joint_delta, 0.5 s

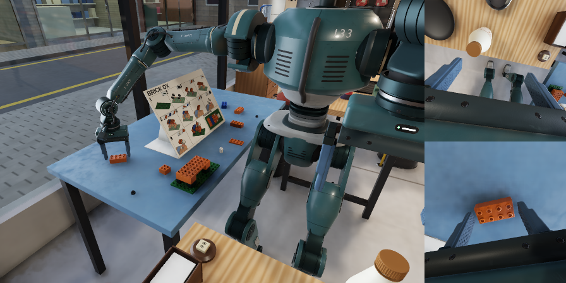R joints 73 85 -118 71 -73 47 -65, 291 -635 28, 1 0 -100, 69 -72 1, 76. L joints 85 30 -61 84 82 -115 52, 512 168 359, 0 0 -100, 0 -100 0, 110. Torso joints 383. Base. Camera 818 111 575, -75 -43 -50, -50 86 0

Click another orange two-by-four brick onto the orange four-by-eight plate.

R484486495484519483489500
